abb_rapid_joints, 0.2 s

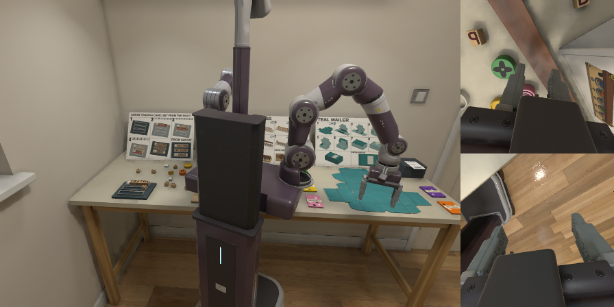R joints 74 -2 39 108 0 35 -75, 142 -478 146, 0 1 -100, 0 -100 -1, 94. L joints -1 20 31 107 -11 21 83, 399 196 67, 2 7 -100, 95 -31 0, 35. Torso joints 684. Base. Camera -788 -321 674, 82 40 -41, 44 -90 1
T_ROB_R: MoveAbsJ [74.5,-2.2,38.9,108.4,0.4,35.2,-74.9], vmax, fine, tool0;
T_ROB_R: g_MoveTo 94.0;
T_ROB_L: MoveAbsJ [-1.3,19.9,31.4,106.9,-11.1,20.7,83.3], vmax, fine, tool0;
T_ROB_L: g_MoveTo 35.1;
Set_torso [683.8];
Set_base [0.0,0.0,0.0];

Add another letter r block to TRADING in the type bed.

T_ROB_R: MoveAbsJ [74.5,-2.3,38.9,108.4,0.4,35.1,-74.9], vmax, fine, tool0;
T_ROB_L: MoveAbsJ [-0.8,20.0,31.3,107.0,-11.1,20.6,81.3], vmax, fine, tool0;
